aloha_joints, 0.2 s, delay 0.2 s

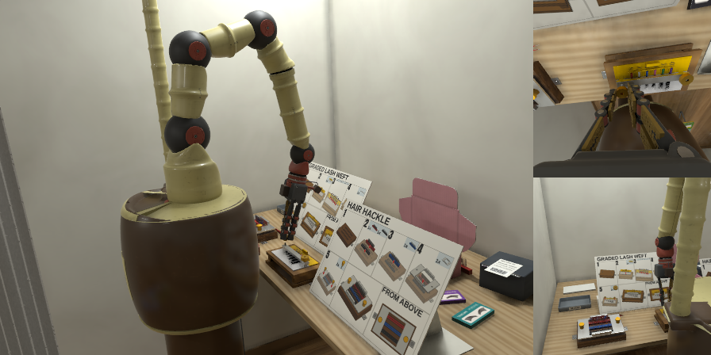R joints -20 10 56 101 7 29 -174, 319 120 109, -29 -5 -96, 13 -99 1, 23. Torso joints 347. Base. Camera 31 -1217 662, 17 95 -25, 98 -20 -9
[-0.342, 0.172, 0.986, 1.769, 0.114, 0.508, -3.032, 0.17, 0.347, 0.000, 0.000, 0.000]

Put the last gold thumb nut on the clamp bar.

[-0.337, 0.120, 1.070, 1.711, 0.117, 0.531, -3.041, 0.00, 0.347, 0.000, 0.000, 0.000]
